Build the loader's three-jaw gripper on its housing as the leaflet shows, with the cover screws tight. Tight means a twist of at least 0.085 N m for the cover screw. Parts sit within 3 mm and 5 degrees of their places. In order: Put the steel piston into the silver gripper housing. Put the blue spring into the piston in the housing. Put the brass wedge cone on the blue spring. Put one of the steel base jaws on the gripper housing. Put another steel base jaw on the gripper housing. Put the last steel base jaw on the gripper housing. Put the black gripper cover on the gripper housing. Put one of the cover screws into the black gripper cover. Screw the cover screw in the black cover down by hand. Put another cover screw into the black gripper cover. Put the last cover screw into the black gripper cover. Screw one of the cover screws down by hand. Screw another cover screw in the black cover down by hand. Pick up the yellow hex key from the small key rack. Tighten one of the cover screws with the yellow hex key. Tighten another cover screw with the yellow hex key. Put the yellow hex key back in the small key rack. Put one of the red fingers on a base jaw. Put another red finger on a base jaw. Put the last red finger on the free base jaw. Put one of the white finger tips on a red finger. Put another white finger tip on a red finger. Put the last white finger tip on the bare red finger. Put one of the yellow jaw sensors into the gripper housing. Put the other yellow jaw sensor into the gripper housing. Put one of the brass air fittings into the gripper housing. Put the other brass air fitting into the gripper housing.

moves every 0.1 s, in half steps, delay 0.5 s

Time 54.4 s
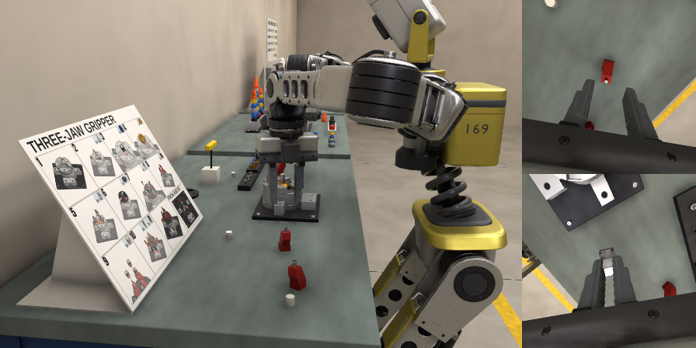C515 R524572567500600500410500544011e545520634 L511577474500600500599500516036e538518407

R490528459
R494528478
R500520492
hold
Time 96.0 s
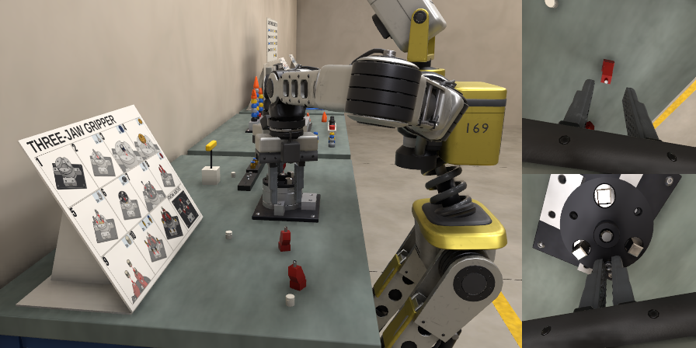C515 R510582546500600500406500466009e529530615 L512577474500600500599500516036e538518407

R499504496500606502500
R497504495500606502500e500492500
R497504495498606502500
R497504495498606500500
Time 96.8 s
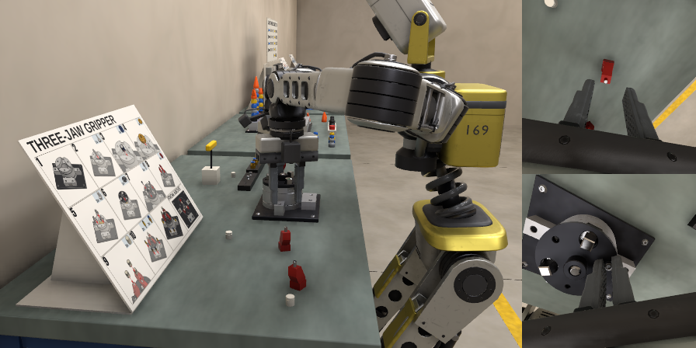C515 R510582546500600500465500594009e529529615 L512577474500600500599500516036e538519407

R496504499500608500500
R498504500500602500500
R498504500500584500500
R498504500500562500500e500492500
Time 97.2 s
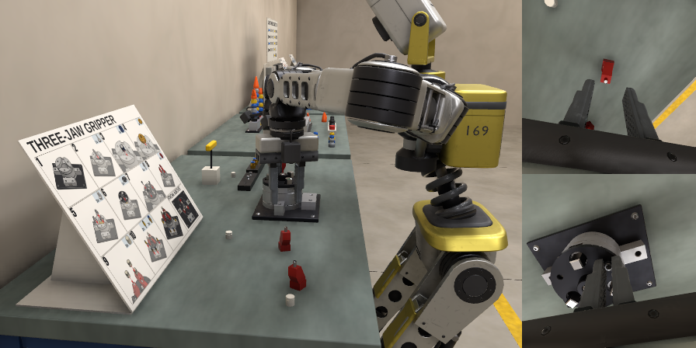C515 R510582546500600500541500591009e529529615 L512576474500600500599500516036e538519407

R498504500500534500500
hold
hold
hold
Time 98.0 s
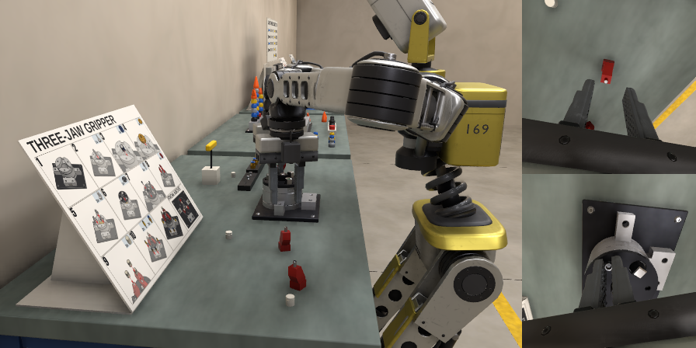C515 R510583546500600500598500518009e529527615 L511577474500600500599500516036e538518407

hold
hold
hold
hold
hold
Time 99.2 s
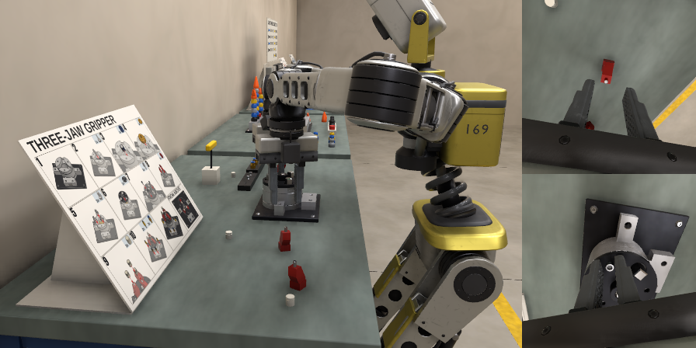C515 R510582546500600500594500533016e529528615 L511577474500600500599500516036e538518407

R500500500500394500500
R500500500500396500500
R500500500500396500500
R500500500500394500500
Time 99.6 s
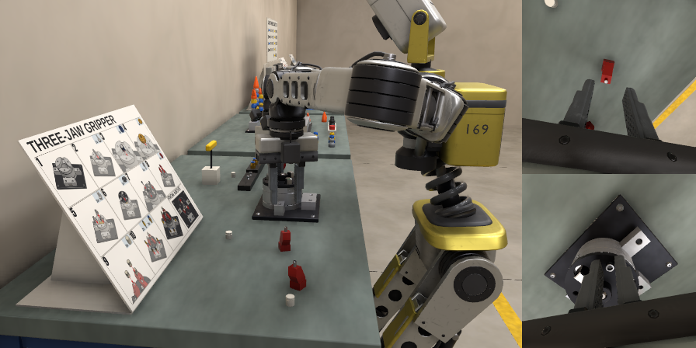C515 R510583546500600500548500588016e529529615 L511577474500600500599500516036e538518407

R500500500500394500500
R500500500500396500500
R500500500500396500500e500498500
R500500500500396500500e500498500
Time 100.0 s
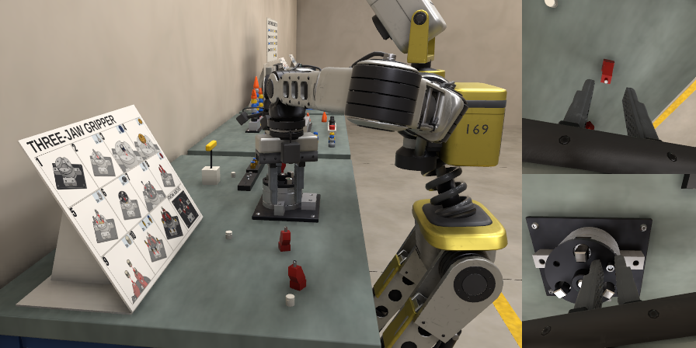C515 R510582546500600500481500598016e529530615 L511577474500600500599500516036e538518407

R500500500500396500500e500498500
R500500500500394500500
R500500500500394500500
R500500500500396500500
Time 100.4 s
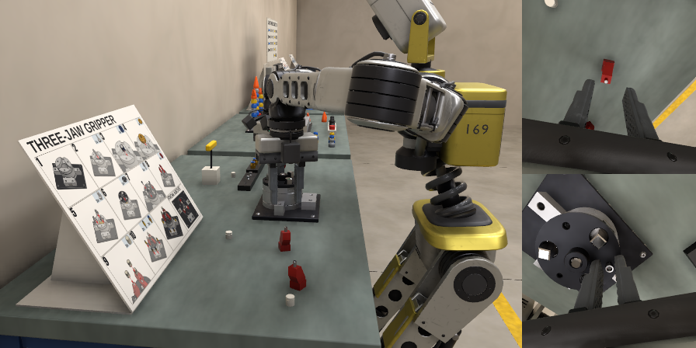C515 R510582546500600500412500548016e529531615 L511576474500600500599500516036e538518407

R500500500500396500500
R500500500500394500500
R500500500500394500500
R500500500500396500500
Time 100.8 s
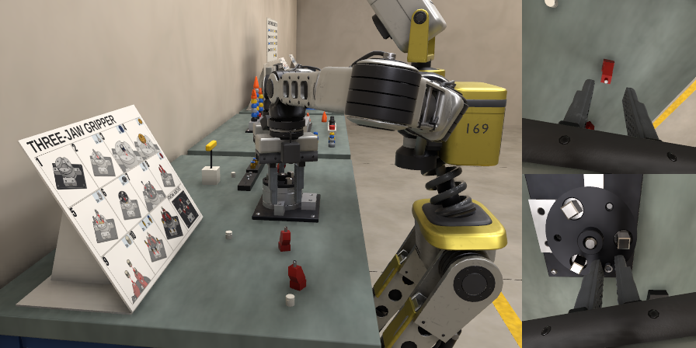C515 R510582546500600500404500471016e529531615 L511577474500600500599500516036e538518407

R500500500500396500500
R500500500500396500500
R500500500500396500500
R500500500500394500500
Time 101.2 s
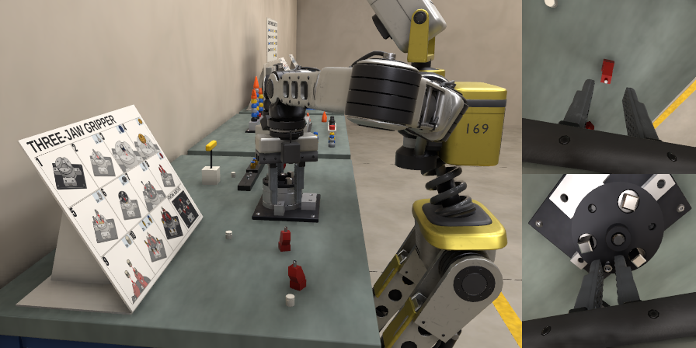C515 R510582546500600500453500412016e529531615 L511577474500600500599500516036e538518407

R500500500502398500500
R498500500502418500500
R498500500500440500500
R500500500500468500500
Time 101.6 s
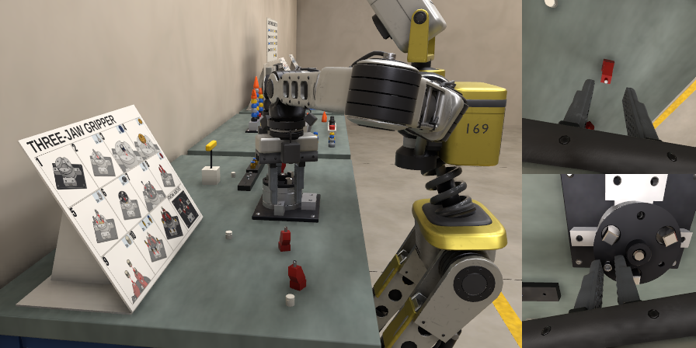C515 R510582546500600500528500404016e529532615 L511577474500600500599500516036e538518407

R502500500500490500500
hold
hold
hold
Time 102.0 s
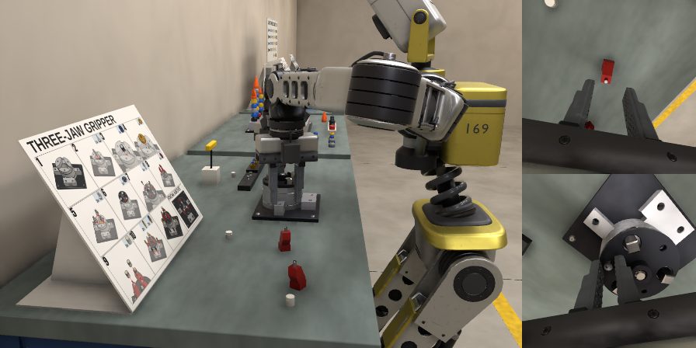C515 R510582546500600500576500435016e528533615 L511577474500600500599500516036e538518407

hold
hold
R500500502500500500484
hold
R500500500
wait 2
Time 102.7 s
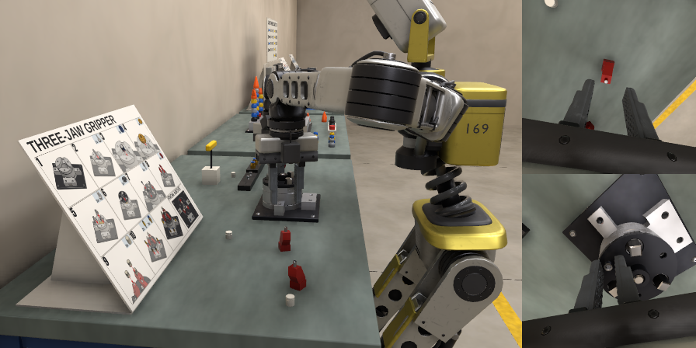C515 R510582546500600500582500442016e529533615 L511577474500600500599500516036e538518407

hold
hold
R500502500
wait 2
R500502500500522500500
R500502500500546500500
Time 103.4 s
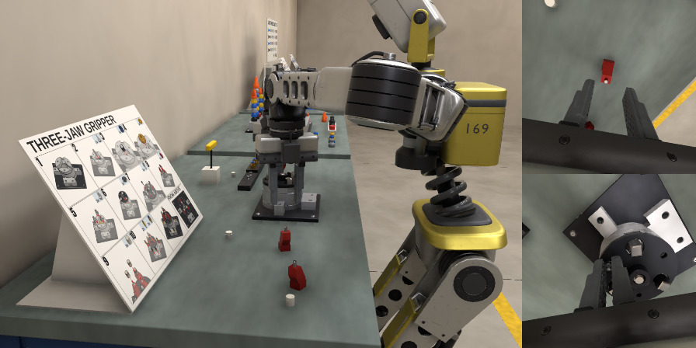C515 R510582546500600500582500442009e529533615 L511577474500600500599500516036e538518407

R500502502500572500500
R500502500500594500500e500494502
R500502500500604500500e500494502
R500504500500604500500e500496498
R500504500500604500500
R500502498500606500500
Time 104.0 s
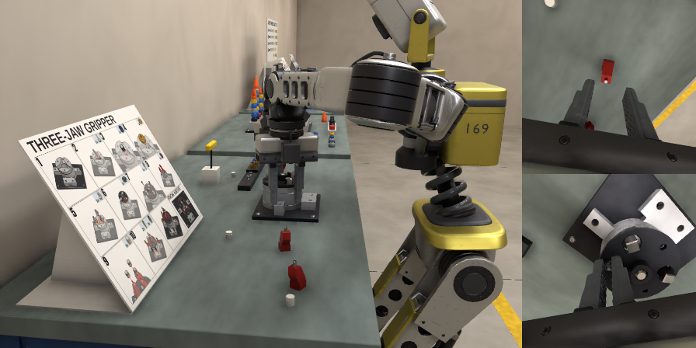C515 R510582546500600500560500420009e529533615 L511577474500600500599500516036e538518407

R500502498500606500500
R500502498498604500500
R500502498498604500500
R500502498500604500500
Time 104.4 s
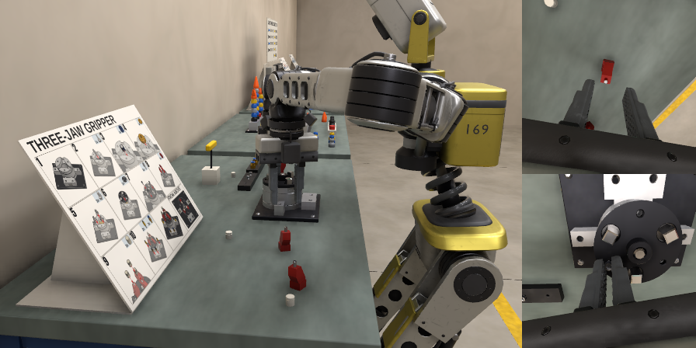C515 R510582546500600500496500400009e529532615 L512577474500600500599500516036e538518407

R501502496500604500500
R501502496500604500500
R499502496500606502500e500492500
R499502496500606502500e500490500
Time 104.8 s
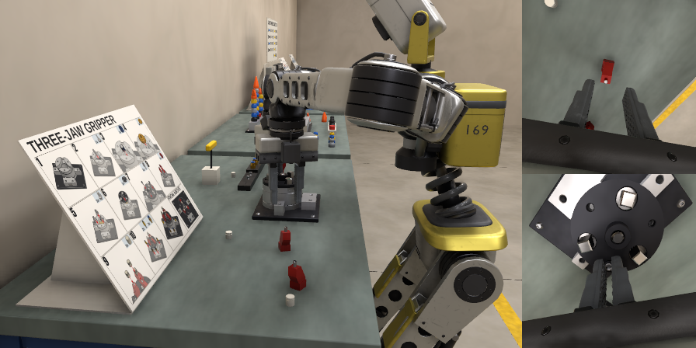C515 R510582546500600500426500433009e529532615 L511576474500600500599500516036e538519407

R498502498500604502500
R498502498498604502500
R496502497498604502500
R496502497500604500500
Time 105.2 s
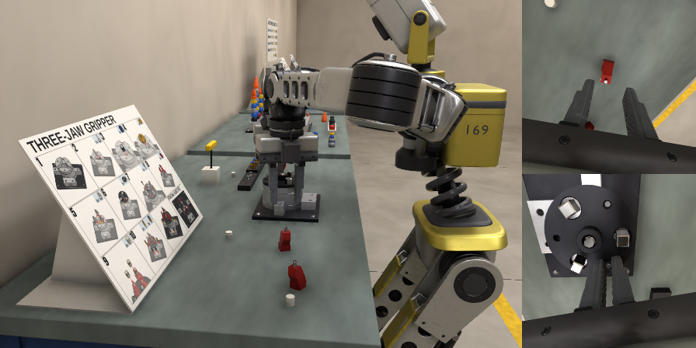C515 R510583546501600500400501504009e529532615 L511576474500600500599500516036e538519407

R496502497500606500500
R496502497500606502500
R496502497500606502500
R496502499500604502500e500492498
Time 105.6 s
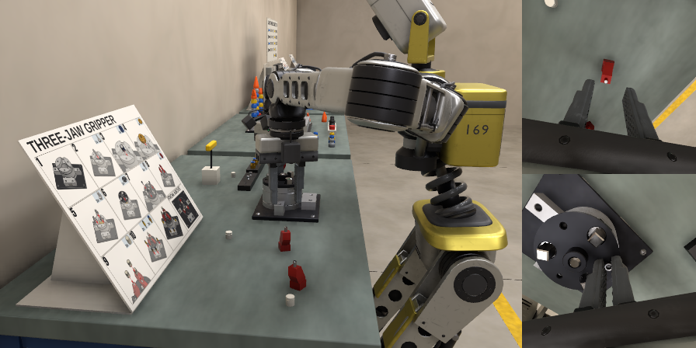C515 R510583546500600500432500574008e529530616 L511576474500600500599500516036e538518407

R496502499500604500500e500492500
R496502499500606500500e500494500
R496502499500606502500
R496502499500602502500
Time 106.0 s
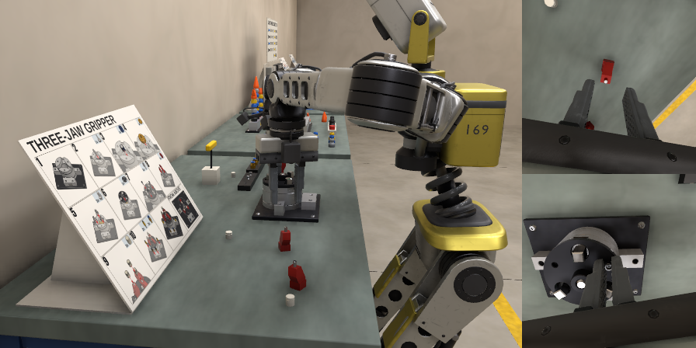C515 R510583546500600500514500599008e529530615 L512576474500600500599500516036e538518407

R496502499500582500500
R496502501500560500500
R496502501500532500500
hold
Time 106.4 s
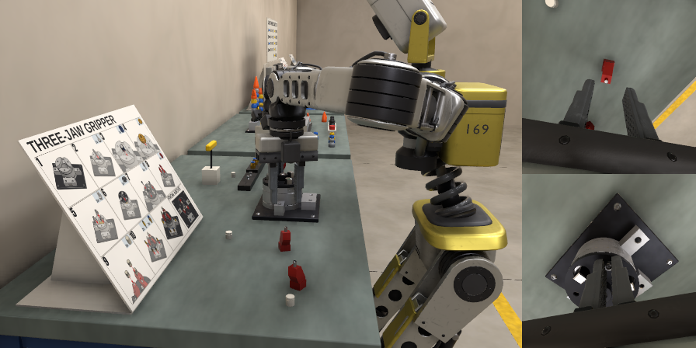C515 R510583546500600500580500560008e529529615 L512577474500600500599500516036e538519407

R498502502500502502500
hold
hold
hold
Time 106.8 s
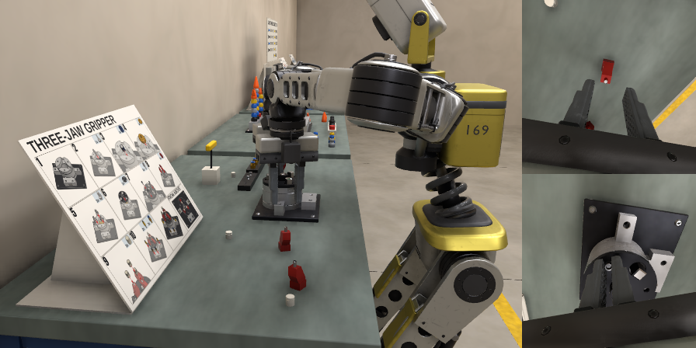C515 R510583546500600500598500519008e529528615 L512576474500600500599500516036e538519407

R498500502502498500514
R498500502502498500507
hold
hold
hold
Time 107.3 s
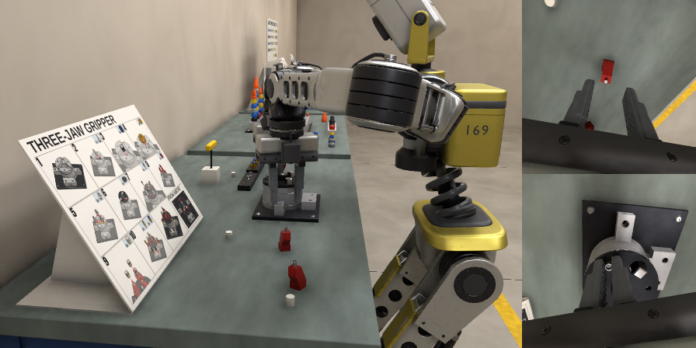C515 R510583546500600500599500517008e529528616 L511577474500600500599500516036e538519407

hold
hold
hold
R500500500500478500500
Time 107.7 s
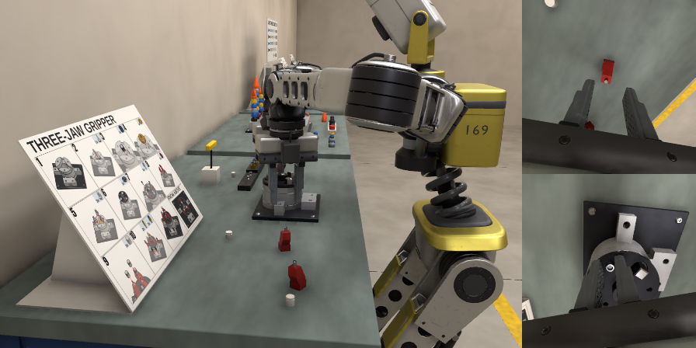C515 R510583546500600500598500517015e529528615 L511577474500600500599500516036e538519407

R500500498500454500500
R500500498500428500500
R500500500500406500500
R500500502500396500500
R500500502500396500500
R500500500500396500500
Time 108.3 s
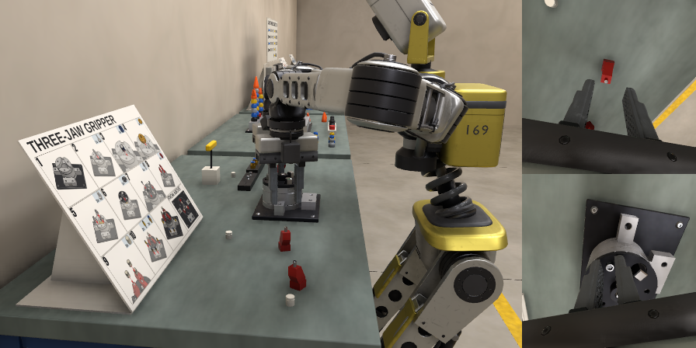C515 R510583546500600500596500528015e529528615 L511577474500600500599500516036e538519407

R500500500500396500500
R500500500500394500500
R500500500500394500500e500498500
R500500500500396500500e500498500
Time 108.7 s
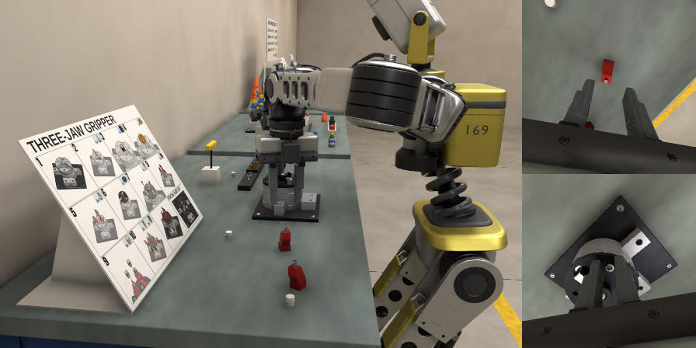C515 R510583546500600500556500583015e529529615 L511577474500600500599500516036e538519407

R500500500500396500500
R502500500500396500500
R500500500500396500500
R500500500500394500500
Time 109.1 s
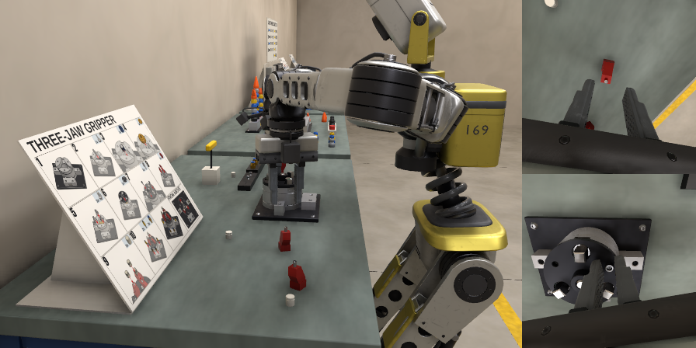C515 R510583546500600500480500598015e529530615 L511577474500600500599500516036e538519407

R500500500500394500500
R500500500500396500500
R500500500500396500500
R500500500500396500500
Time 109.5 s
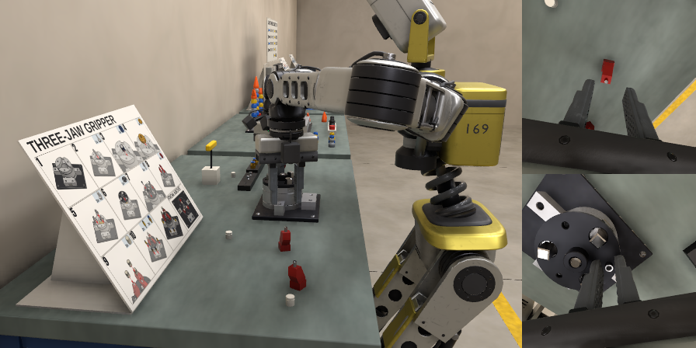C515 R510583546500600500412500548015e529531615 L511577474500600500599500516036e538518407

R500500500500394500500
R500500502500394500500
R500500502500396500500
R500500500500396500500
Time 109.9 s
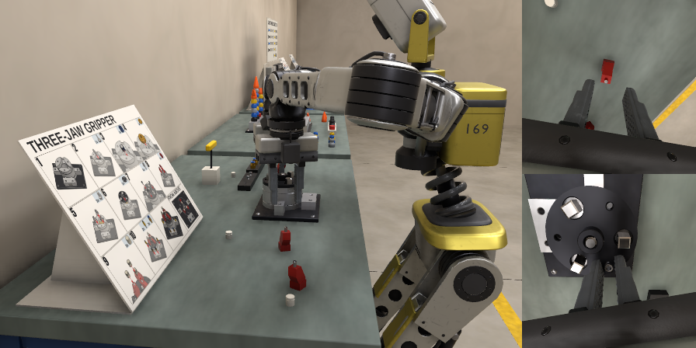C515 R510583546500600500404500471015e529532615 L511577474500600500599500516036e538518407

R500500500500396500500
R500500500500394500500
R498500500502394500500e498494500
R498500500502396500500
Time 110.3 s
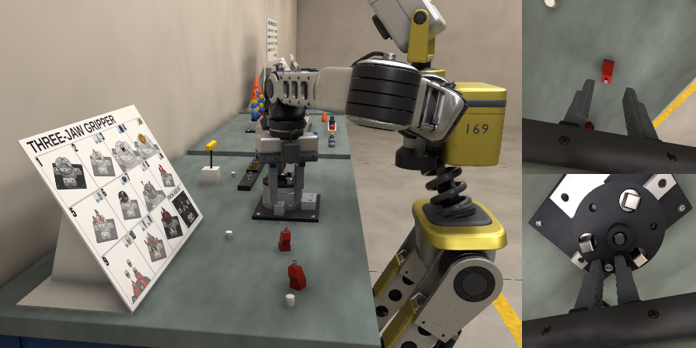C515 R510583546500600500453500412015e529532616 L511577474500600500599500516036e538518407

R500500500500400500500
R500500500500416500500
R500500500500440500500
R500500498500468500500
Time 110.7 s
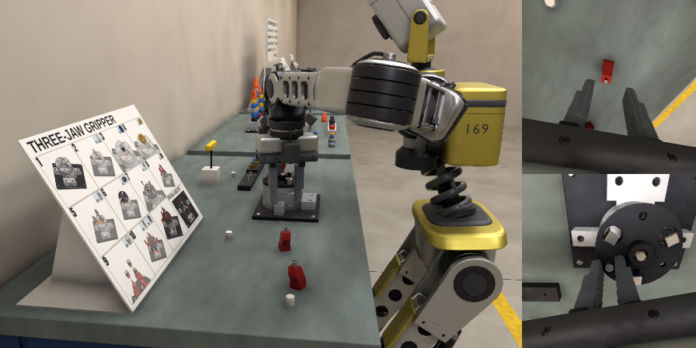C515 R510583546500600500529500404015e529532615 L511576474500600500599500516036e538518407

hold
hold
R500500500500500500500
hold
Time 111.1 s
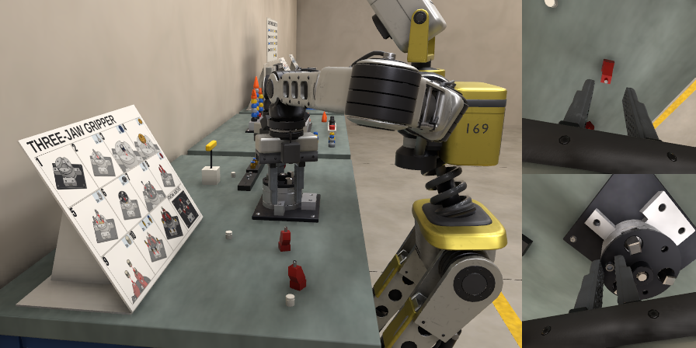C515 R510583546500600500579500439015e529532615 L511577474500600500599500516036e538518407

R500500500500500500484
hold
hold
hold
hold
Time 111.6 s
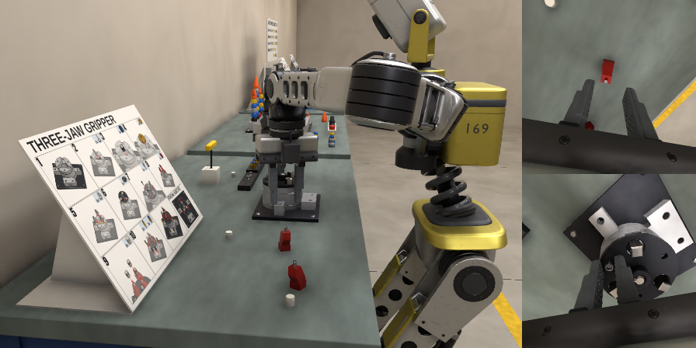C515 R510583546500600500582500443015e529533615 L511577474500600500599500516036e538518407

hold
hold
R500502500
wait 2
R500502500500522500500
R500502500500548500500
R500502500500574500500
R500502500500592500500
R500502500500602500500
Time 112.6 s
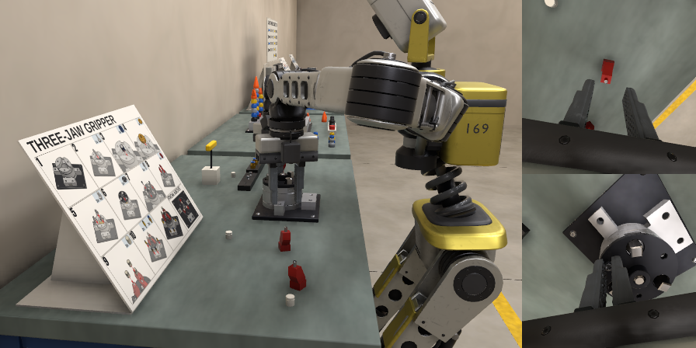C515 R510583546500600500582500443008e529533615 L511577474500600500599500516036e538518407

R500502500500604500500e500496502
R500502500500606500500e500494500
R500502500500606500500e500496498
R500502498500604500500e500498500
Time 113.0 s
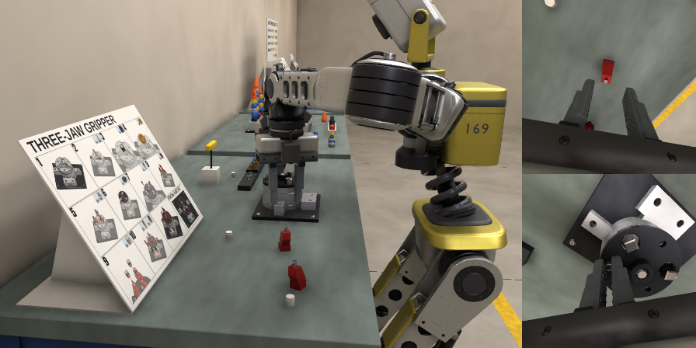C515 R510583546500600500552500414008e529533615 L511577474500600500599500516036e538518407

R500502498500604500500e500498500
R500502498500604500500
R500502498500606500500
R500502498500606500500
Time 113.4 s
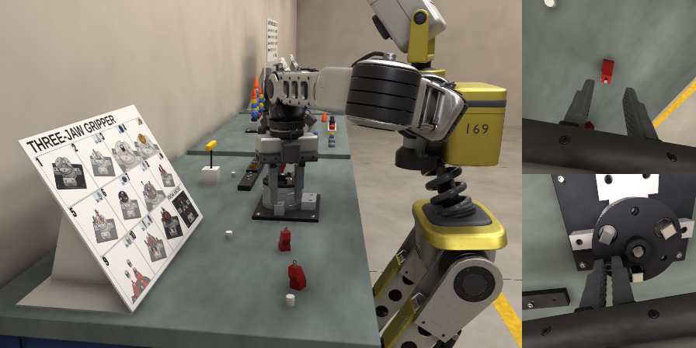C515 R510583546500600500476500403008e529532615 L511577474500600500599500516036e538518407

R500502498498604502500
R500500498500604502500
R498500498500604500500
R498500498500604500500
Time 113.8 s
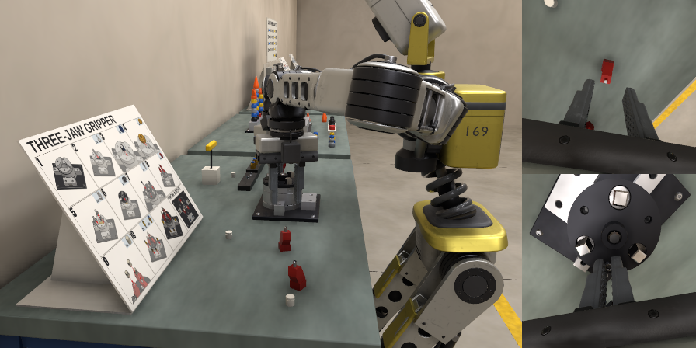C515 R510583546500600501415501448008e529531615 L511576474500600500599500516036e538519407

R498500498500606500500
R498500498500606502500
R498500498500606502500
R498500498500604502500e500492500
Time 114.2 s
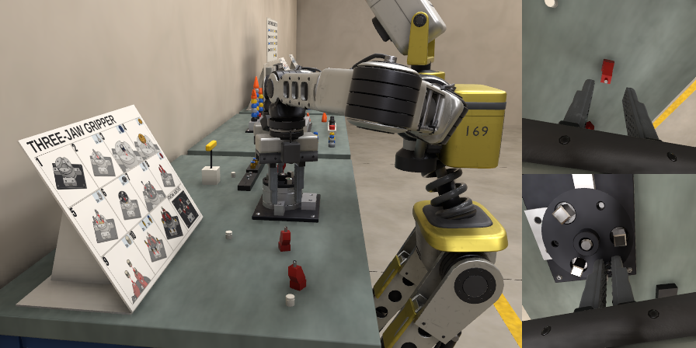C515 R510583546500600500403500524008e529531615 L511577474500600500599500516036e538519407

R498500500500604500500e500490500
R498500500500606500500
R498500500500606502500
R498500500500604502500
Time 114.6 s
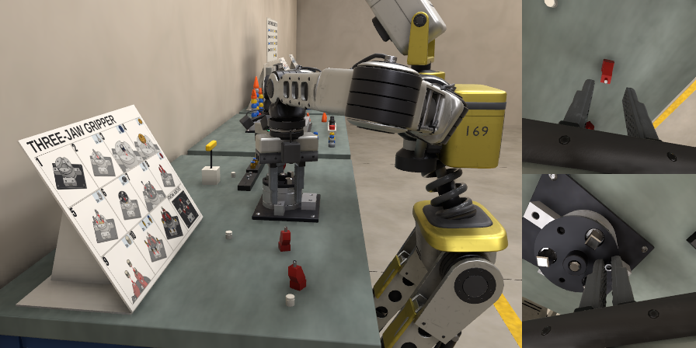C515 R510583546500600500448500586008e529531615 L511576474500600500599500516036e538519407

R498500500500604500500
R498500500500606500500
R498500500500602500500
R498500500500584500500
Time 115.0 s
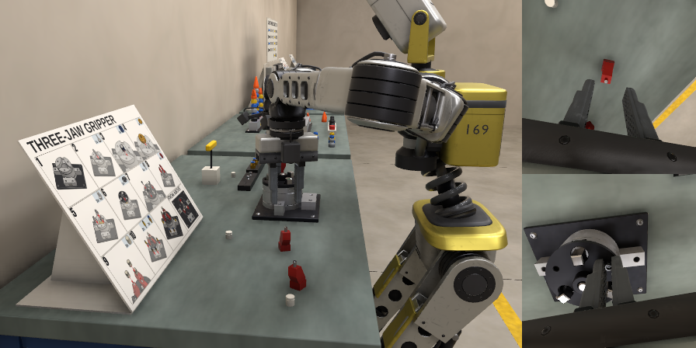C515 R510583546500600500524500597008e529530615 L511577474500600500599500516036e538518407

R498500500500560500500
R498500500500532500500
hold
R498500500500502500500
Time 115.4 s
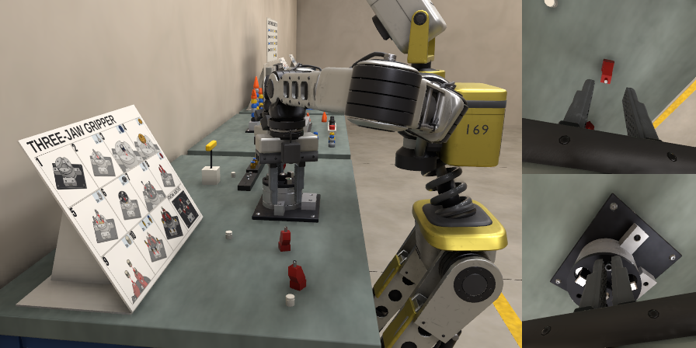C515 R510583546500600500585500552008e529530615 L511577474500600500599500516036e538518407

hold
hold
hold
R498500500500498500514
